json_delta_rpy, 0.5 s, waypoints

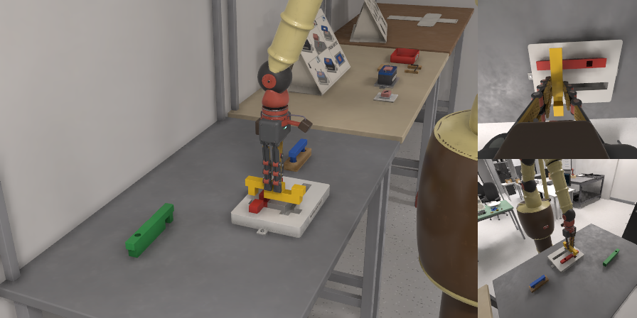R 556 15 106, 0 0 -100, 0 -100 0, 23. Base. Camera 36 1302 811, 39 -82 -42, -91 -42 -3

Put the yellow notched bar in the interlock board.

{"arm": {"position": {"x": 0.7, "y": 0.0, "z": -4.6}, "grip": 0.00}}
